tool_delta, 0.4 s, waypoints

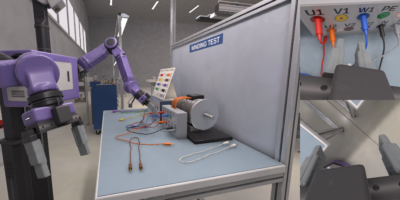R -189 184 352, 31 94 -15, -43 0 -90, 94. L 29 216 1049, 71 70 -3, -3 -1 -100, 22. Base. Camera 351, 0 14 99, 100 1 0

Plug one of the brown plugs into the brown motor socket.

R501500501500500500500 L477633496459499541500 B500500500
